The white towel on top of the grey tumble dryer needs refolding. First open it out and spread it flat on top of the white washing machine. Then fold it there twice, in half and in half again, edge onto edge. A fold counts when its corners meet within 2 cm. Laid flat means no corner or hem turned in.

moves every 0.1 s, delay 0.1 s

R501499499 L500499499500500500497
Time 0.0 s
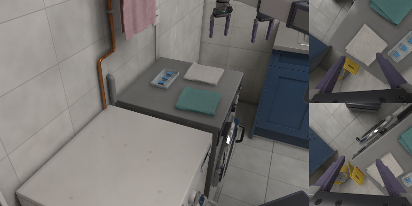C534 R641631582500600500406500466080e655568562 L590631600500600500406500466080e598568577

L497499498501496499500
L493499496503491499493
L488498493505485498500
L485498491505481497497
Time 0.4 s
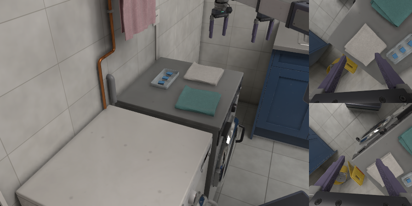C534 R641631582500600500406500466080e655568562 L588631600501600503409502458073e596568575

L482498490505479496500
R500499500 L483497491506479495496
L482497490506479494500
L483496490505479494496
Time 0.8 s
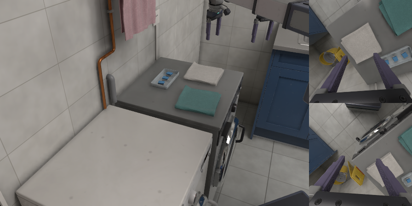C534 R641631582500600500406500466080e655568562 L580630595506599512428513432066e587568565

L482496491505479494500
L483496491505479494500
L485496492504482494500
L488496493503486495500
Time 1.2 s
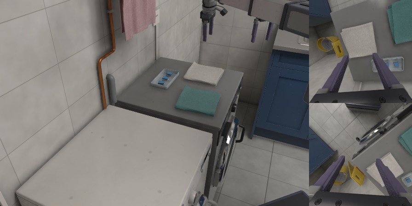C534 R641631582500600500406500466080e655568562 L572629592510597521452523415062e579568556

L493497496501491497500
L498498498500496499497
L500499500500499500497
L501499500500500500497
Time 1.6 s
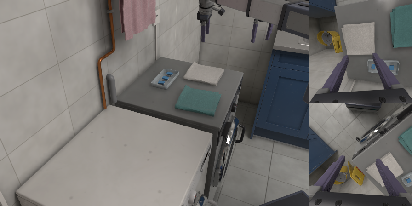C534 R641631582500600500406500466080e655568562 L570629591511597523460526412061e577568555

hold
L501499499
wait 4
L501499499
hold
hold
hold
R501500499 L501500499
R501504499e500505500 L501504499e500505499
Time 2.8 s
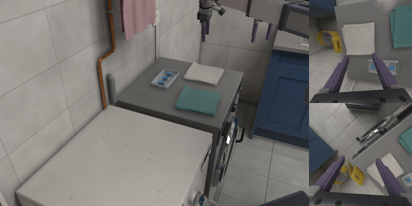C534 R641631582500600500406500466080e655568562 L571629591511597523460525412059e577568554

R500510499e500511500 L501509499e500511499
R500516500e500517500 L501515500e500517500
R500521500e500521500 L500520500e500521500
R501525500e500523500 L500525500e500523501
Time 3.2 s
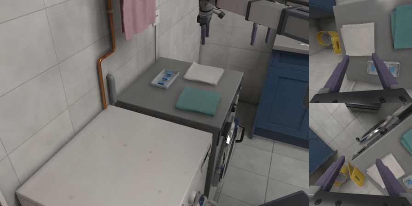C534 R640635582500600500406500466080e655572562 L571633591511597523460526412059e577572554

R501529499e500524500 L500529499e501524503
R501529499e500524500 L501529499e501524502
R501530499e500523500 L501529499e501523501
R500529500e500523500 L501528500e500523500
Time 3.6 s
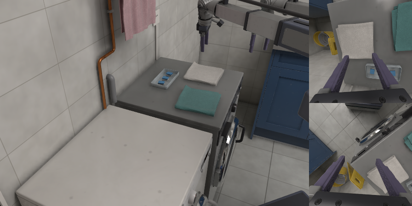C534 R641646582500600500406500466080e655582562 L571644591510597522460524412059e577582555

R500529500e500523500 L501527500e500523500
R500530500e500523500 L501528500e500523500
R501529499e500523499 L500528499e500523500
R501529499e500523499 L500528499e500523500
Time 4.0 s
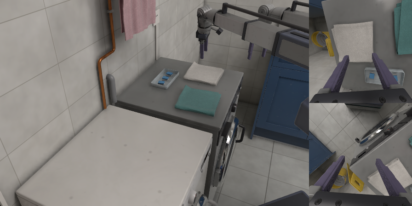C534 R640656582500600500406500466080e655592562 L571654591510597522460524412059e577592555

R501529499e500523500 L500527499e500523499
R501529500e500523500 L501528500e500523500
R501528500e500523500 L501527500e500523500
R500528500e500523500 L501527500e500523500
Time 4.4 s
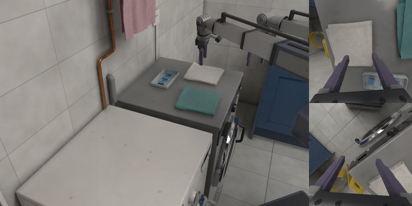C534 R641667582500600500406500466080e655604562 L571665591510597522460524412059e577604555

R500529499e500523500 L500528499e500523500
R500529499e500523500 L500528499e500523500
R501528499e500523500 L501527499e500523499
R501527500e500523500 L501526500e500523499
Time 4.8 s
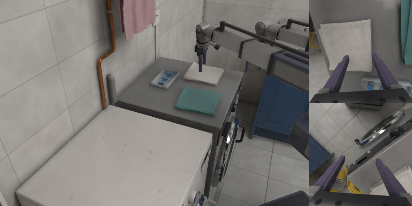C534 R641676582500600500406500466080e655612562 L571674591510597522460524412059e577612555

R501524500e500523500 L501523500e499523498
R500518500e500519500 L500517500e499519497
R500510499e500512500 L500510499e499512498
hold
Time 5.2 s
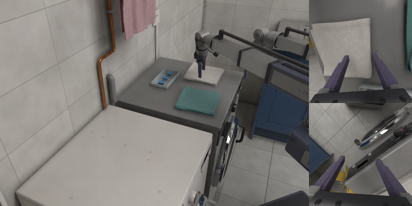C534 R641684582500600500406500466080e655621562 L571682591511597523460525412059e577621555

R501499499
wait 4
R500500500
L501500500
R501501500
R501501499 L501501499
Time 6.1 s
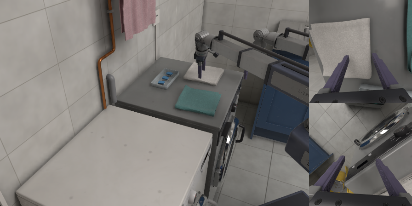C534 R640685582500600500406500466080e655622562 L571683591511597523460525412059e577622555

R501502499 L500501499
R500502499 L500502499
R500502500 L500502500
R500502500 L501502500
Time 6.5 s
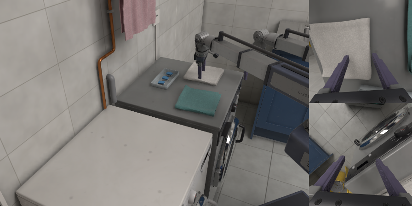C534 R641686582500600500406500466080e655623562 L571684591511597523460526412059e577623554

R501503500 L501502500
R501503499 L501503499
R501503499 L500503499
R500503500 L500503500
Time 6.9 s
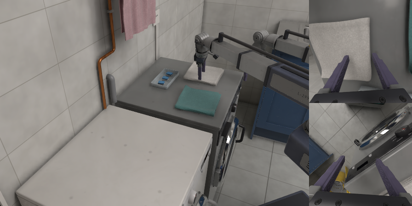C534 R641688582500600500406500466080e655625562 L571686591511597523460525412059e577625554

R500504500 L500503500
R500504500 L501504500
R501504499 L501504499
R501504499 L501504499
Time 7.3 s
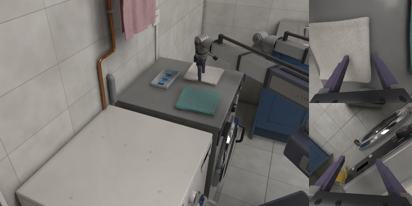C534 R641689582500600500406500466080e655627562 L571687591511597523460526412059e577627554

R501504500 L500504499
R500505500 L500504500
R500505500 L500504500
R500505499 L501504500
